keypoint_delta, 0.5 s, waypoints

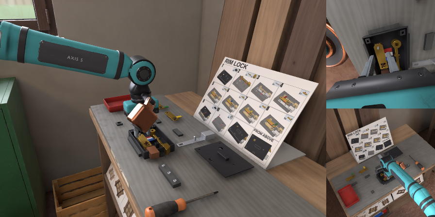R -73 415 725, 0 100 0, 90 0 43, 33. Camera 478, 0 41 91, 100 0 0

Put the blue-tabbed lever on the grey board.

R500517496
